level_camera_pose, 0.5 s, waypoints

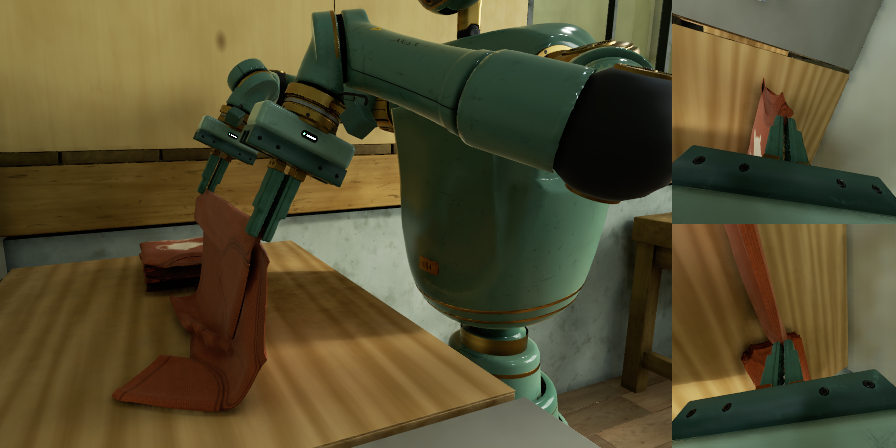R -238 105 871, -42 89 -18, -82 -45 -34, 4. L -81 102 501, -41 89 -18, -82 -45 -35, 4. Base. Camera 1111, 0 19 98, 100 1 0
R440526468458589482418455466004 L480526375459589482418455465004 B500500500

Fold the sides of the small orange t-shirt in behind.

R447532471461591484416458465005 L487532378461591483416458465005
